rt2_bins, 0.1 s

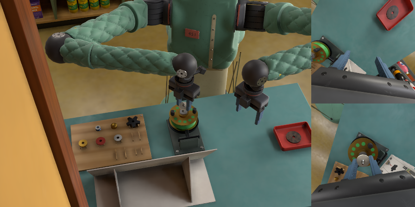R 624 -25 148, 0 0 -100, 50 87 0, 34. L 688 213 203, 0 0 -100, 61 79 0, 75. Camera 1808 104 1514, -65 -13 -75, -16 99 -4

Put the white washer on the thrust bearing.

0 128 128 125 128 128 128 187 128 128 128 128 128 128 80
